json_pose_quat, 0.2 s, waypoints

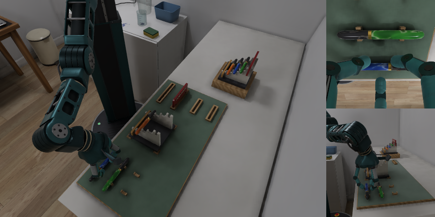R 597 -97 893, 0 0 -100, 17 -99 0, 38, tips 0 -27 153, 24 14 153, -23 14 153. Base. Camera 922 6 1526, -60 20 -77, 32 95 0
{"arm": {"position": [0.597, -0.097, 0.893], "rotation": [0.001, -0.997, -0.083, -0.002], "gripper": 0.038, "thumb": [0.000, -0.027, 0.153], "index": [0.024, 0.014, 0.153], "middle": [-0.023, 0.014, 0.153]}, "base": [0.000, 0.000, 0.000]}

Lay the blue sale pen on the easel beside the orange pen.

{"arm": {"position": [0.597, -0.099, 0.887]}}
